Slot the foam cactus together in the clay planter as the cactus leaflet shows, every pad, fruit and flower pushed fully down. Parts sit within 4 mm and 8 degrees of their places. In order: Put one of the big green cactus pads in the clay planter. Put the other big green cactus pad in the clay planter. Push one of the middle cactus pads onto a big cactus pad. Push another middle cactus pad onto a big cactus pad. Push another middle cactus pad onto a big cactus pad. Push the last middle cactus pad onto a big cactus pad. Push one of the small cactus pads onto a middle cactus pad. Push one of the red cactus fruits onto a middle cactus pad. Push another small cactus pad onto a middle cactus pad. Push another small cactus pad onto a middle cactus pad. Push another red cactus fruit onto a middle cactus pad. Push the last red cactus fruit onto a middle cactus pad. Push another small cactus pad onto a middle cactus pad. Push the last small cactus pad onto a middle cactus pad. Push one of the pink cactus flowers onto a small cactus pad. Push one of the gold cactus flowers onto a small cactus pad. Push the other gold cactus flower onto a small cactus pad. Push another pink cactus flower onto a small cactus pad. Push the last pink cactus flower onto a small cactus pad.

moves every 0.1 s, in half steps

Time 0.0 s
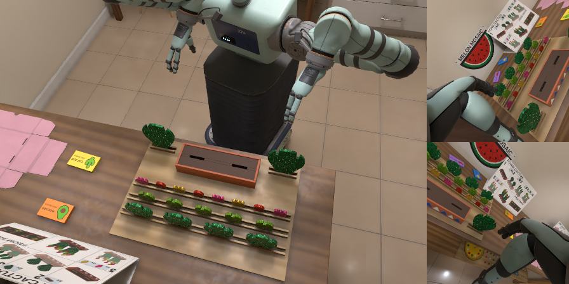C556 R468665442498600506440504420081t513490603i518589604m503590605e415631488 L544658385500600500555500583081t513510603i518411604m503410605e618654419

R499498504 L499496504
E500509
E500533
R500496502 E468534
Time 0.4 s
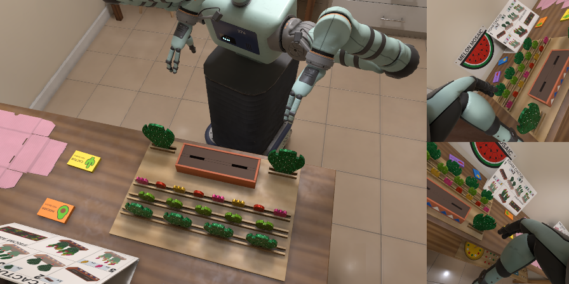C556 R468665442498600506440504420081t513490603i518589604m503590605e415631488 L544658385500600500555500583081t513510603i518411604m503410605e618654419

E425524
E388510
E372503
E376501
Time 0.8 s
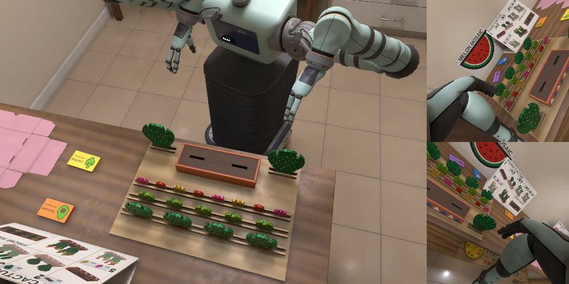C556 R468665441498600506440504420081t513490603i518589604m503590605e415631488 L544658385500600500555500583081t513510603i518411604m503410605e618654419

E395500
E428500
hold
hold
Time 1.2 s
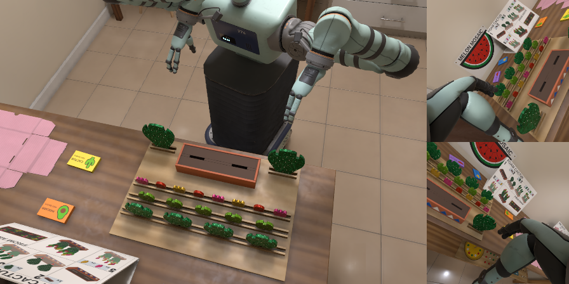C556 R468665441498600506440504420081t513490603i518589604m503590605e415631488 L544658385500600500555500583081t513510603i518411604m503410605e618654419

hold
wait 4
R499498503 L499498503
R499500503
Re497500499 Le504492502
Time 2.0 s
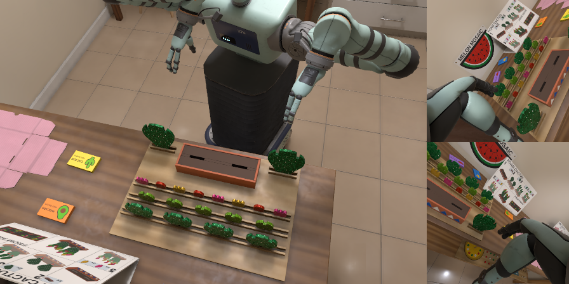C556 R468666441498600506440504420081t513490603i518589604m503590605e415631488 L544659385500600500555500583081t513510603i518411604m503410605e618654419

L502498503
Re498496501 Le508484509
Re498498501 Le509478511
Re498492504 Le509474511
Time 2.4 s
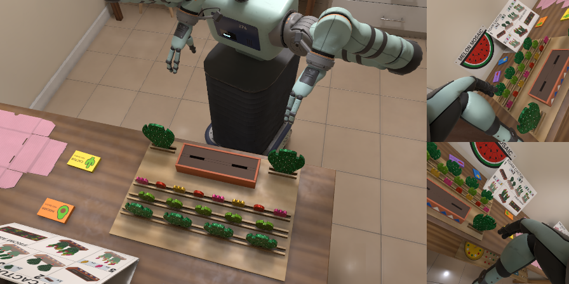C556 R468665441498600506440504420081t513490603i518589604m503590605e415629488 L545659385500600500555500583081t513510603i518411604m503410605e620651421

Re498494504 L498500504e509476511
R498502501e498492504 Le511472512
R498500501e499490506 Le511468512
Re499488506 Le512466514
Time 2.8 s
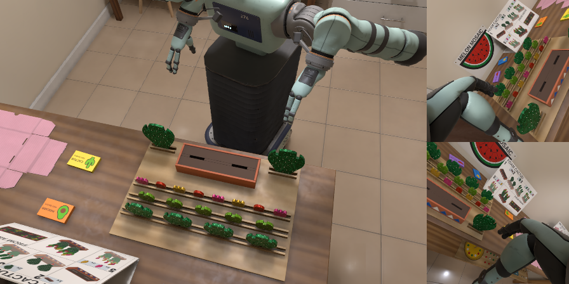C556 R468666441498600506440504420081t513490603i518589604m503590605e415626489 L544659385500600500556500583081t513510603i518411604m503410605e622645423

Re499490506 Le511468512
Re499490506 Le509466511
Re502488506 Le512458514
Re503486508 Le510454515
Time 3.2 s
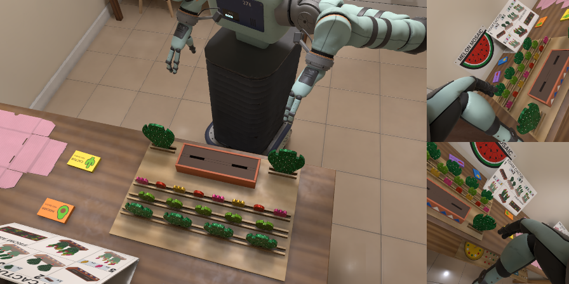C556 R468666441498600506440504420081t513490603i518589604m503590605e416623491 L544659385500600500555500583081t513510603i518411604m503410605e625637426

Re503488508 Le509456513
Re503488508 Le508454512
Re503486508 Le506448513
Re503488508 Le506456508
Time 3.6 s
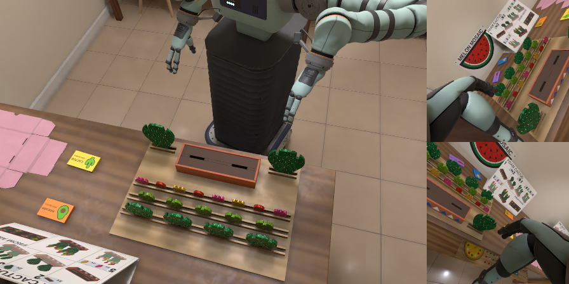C556 R468666441498600506440504420081t513490603i518589604m503590605e416619492 L544659385500600500556500583081t513510603i518411604m503410605e627627429

Re503488508 L502496503e505468504
Re504486509 Le504480499
R501498504e504488509 Le502494496
Re506486508 Le501502494
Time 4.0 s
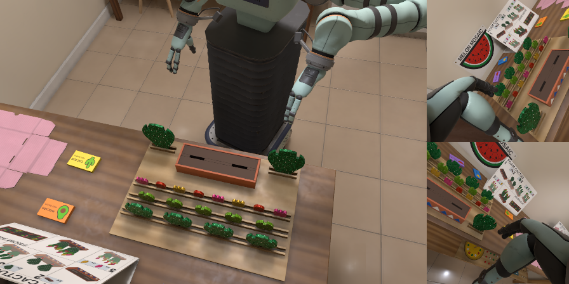C556 R468666442498600507440504420081t513490603i518589604m503590605e418616494 L545659385500600500556500583081t513510603i518411604m503410605e628621430

Re506486508 Le499502496
Re504488507 Le499500498
R499496503e504488507 L501496504e499500498
Re503490505 Le498500501
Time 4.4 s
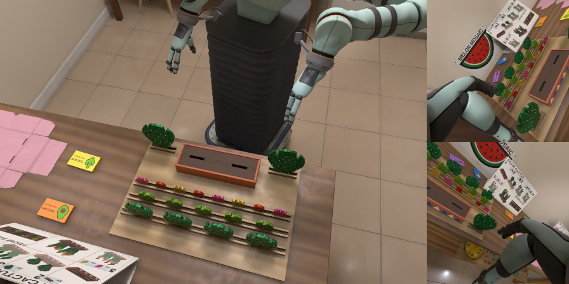C556 R468666442498600507440504420081t513490603i518589604m503590605e419612496 L545659385500600500555500583081t513510603i518411604m503410605e628621429

Re503492505 Le498498501
Re502494503 L499496503e497498499
Re502492503 Le497498499
Re502496503 Le498500501
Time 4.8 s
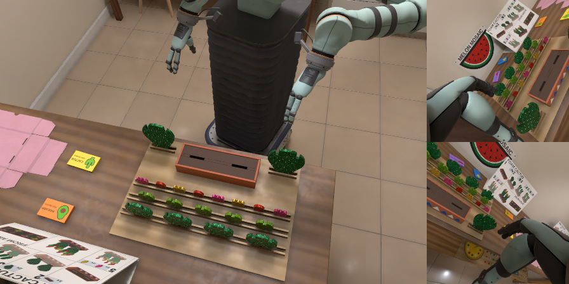C556 R468666441498600506440504420081t513490603i518589604m503590605e419610497 L545659385500600500556500583081t513510603i518411604m503410605e628620430

R499494503
hold
hold
hold
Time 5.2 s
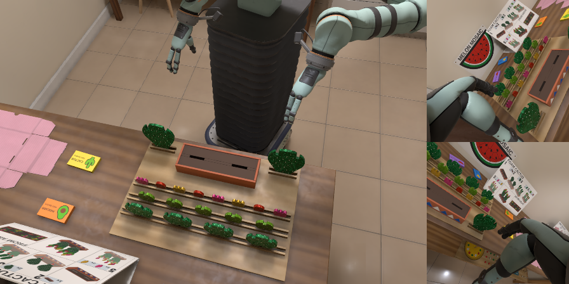C556 R468666442498600506440504420081t513490603i518589604m503590605e420610497 L545659385500600500555500583081t513510603i518411604m503410605e628620430

hold
hold
B501500501
B507501507
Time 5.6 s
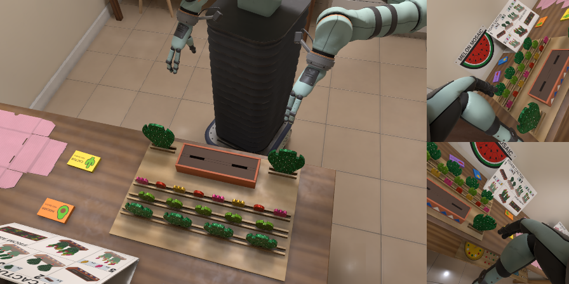C556 R468665441498600506441504420081t513490603i518589604m503590605e419610497 L545659385500600500555500583081t513510603i518411604m503410605e628620430

B519504517
B531507529
L495502489 B542510540
B550512547
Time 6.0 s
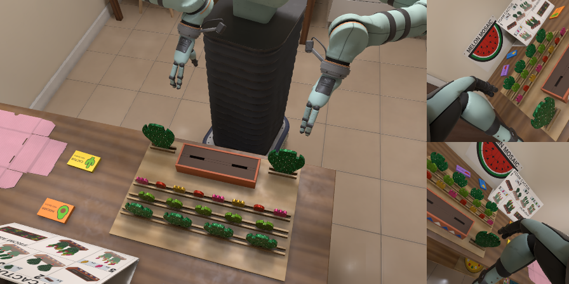C556 R471665421497600506449504414081t513490603i518589604m503590605e418610475 L554658373500600500546500589081t513510603i518411604m503410605e631620426

B554512550
B553512550
B550512548
B544511542
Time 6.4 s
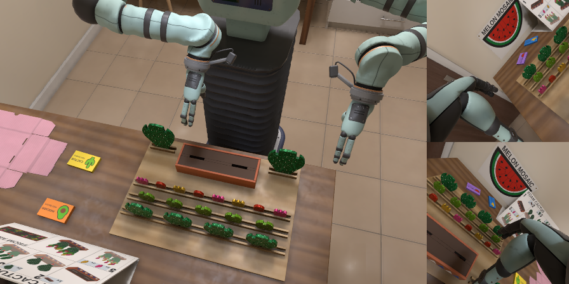C556 R480666390497600506462504407081t513490603i518589604m503590605e419610436 L568659355500600500533500595081t513510603i518411604m503410605e637620420

B534508532
B522505520
B509502509
hold
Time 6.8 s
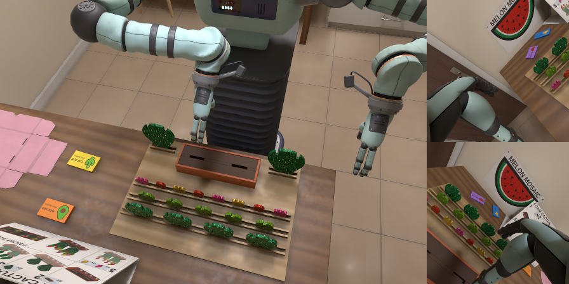C556 R485666379496600506467504406081t513490603i518589604m503590605e422610418 L575659349500600500528500596081t513510603i518411604m503410605e641619418

hold
hold
hold
hold
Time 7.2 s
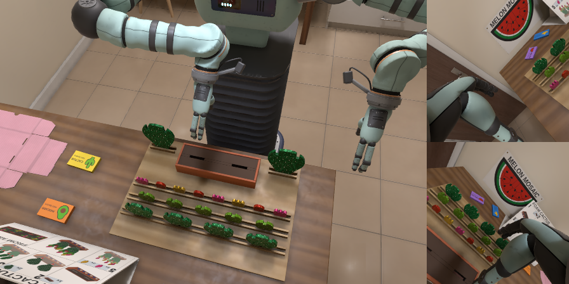C556 R485665381496600505467504406081t513490603i518589604m503590605e422610419 L575658350500600500528500596081t513510603i518411604m503410605e640620418

hold
hold
hold
hold
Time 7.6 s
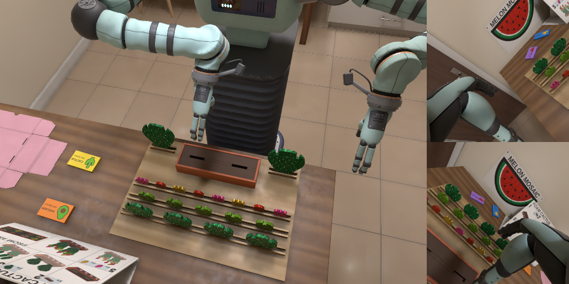C556 R485665381496600505467504406081t513490603i518589604m503590605e422610419 L575658350500600500528500596081t513510603i518411604m503410605e640620418

R501500504501500498500
R507504504504500493500
R513508511506502484500e495510504
R523512521511504474500e492514507
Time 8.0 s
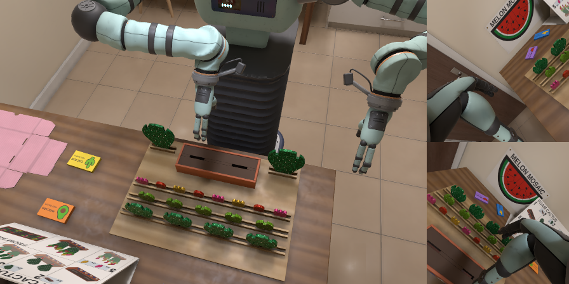C556 R488667382505599509467511406081t513490603i518589604m503590605e421611419 L575659350500600500528500596081t513510603i518411604m503410605e640620418

R533514528515506466500e488520508
R543514533521508457500e486528510
R553508541526512447500e481534514
R561500545532518437500e478536517
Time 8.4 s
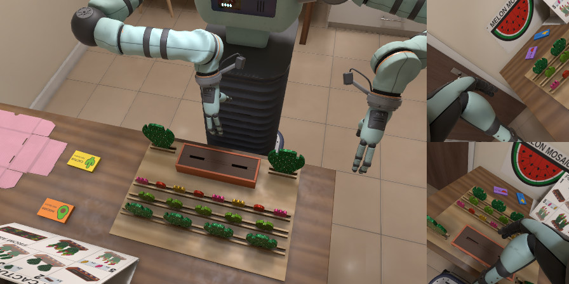C556 R500670390541588524468538413081t513490603i518589604m503590605e418617421 L575659350500600500528500596081t513510603i518411604m503410605e640620418

R568486547538526429500e475542522
R572466546546532420500e474548526
R570444542556540411500e472550531 L499496502
R561422530566546404500e471554537
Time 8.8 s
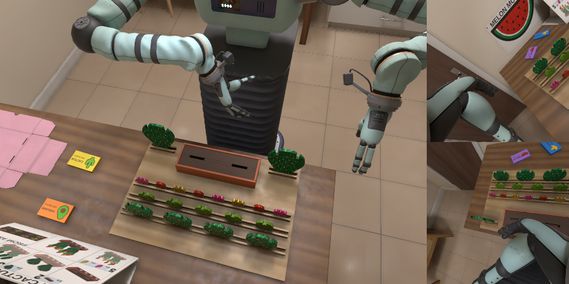C556 R517660399589535530487582444081t513490603i518589604m503590605e413626426 L575659350500600500528500596081t513510603i518411604m503410605e640620418

R543400511575552399500e470554542
R517384487585558396500e472552546
R483380461594562394500e471558552
R448386436601562390500e475558557
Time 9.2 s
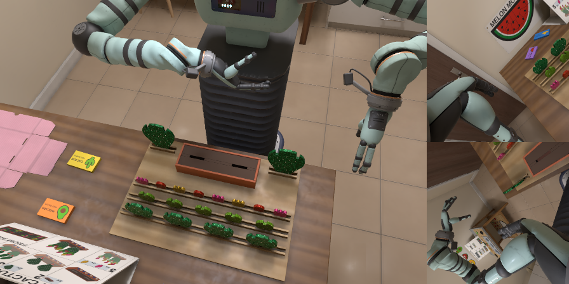C556 R518632392587455480546589499081t513490603i518589604m503590605e407637436 L575659350500600500528500596081t513510603i518411604m503410605e640620418

R412406417607562386500e479558558
R385432410608560383500e484556559
R372462418607554382500e490552553
R367492430605548380500e496546545
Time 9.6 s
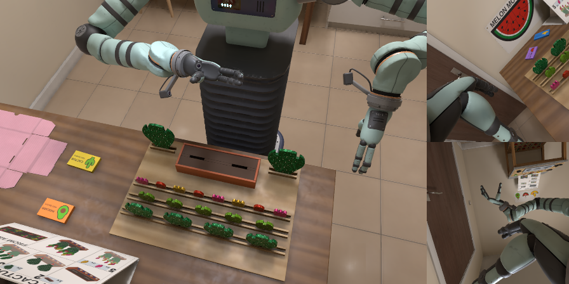C556 R491620370515456412599510512081t513490603i518589604m503590605e402646447 L574658350500600500528500596081t513510603i518411604m503410605e640620418

R370524446601546381500e499542540
R378554468594548387500e502538537
R391578490590548393500e504534536
R406594513584548403500e504530534
